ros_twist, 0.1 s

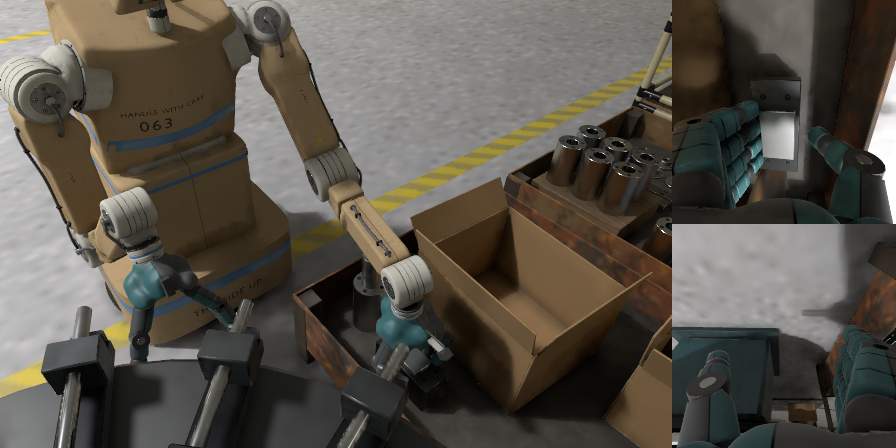R 551 -202 369, 47 0 -88, 0 100 0, 156, tips 0 -96 181, 43 93 184, 14 93 184, -14 93 184, -43 93 184. L 760 185 229, 0 13 -99, 0 -99 -13, 69, tips 0 49 180, 43 -45 184, 14 -45 184, -14 -45 184, -43 -45 184. Camera 1175 -322 1167, -60 45 -66, 60 80 0

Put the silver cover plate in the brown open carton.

right_twist: {linear: {x: 0.000, y: 0.000, z: 0.000}, angular: {x: 0.00, y: 0.00, z: 0.00}}
right_gripper: {position: 0.156}
right_thumb: {thumb_x: 0.000, thumb_y: 0.000, thumb_z: 0.000}
right_index: {index_x: 0.000, index_y: 0.000, index_z: 0.000}
right_middle: {middle_x: 0.000, middle_y: 0.000, middle_z: 0.000}
right_ring: {ring_x: 0.000, ring_y: 0.000, ring_z: 0.000}
right_little: {little_x: 0.000, little_y: 0.000, little_z: 0.000}
left_twist: {linear: {x: -0.004, y: -0.015, z: -0.007}, angular: {x: 0.00, y: 0.00, z: 0.00}}
left_gripper: {position: 0.068}
left_thumb: {thumb_x: 0.000, thumb_y: 0.000, thumb_z: 0.000}
left_index: {index_x: 0.000, index_y: 0.000, index_z: 0.000}
left_middle: {middle_x: 0.000, middle_y: 0.000, middle_z: 0.000}
left_ring: {ring_x: 0.000, ring_y: 0.000, ring_z: 0.000}
left_little: {little_x: 0.000, little_y: 0.000, little_z: 0.000}
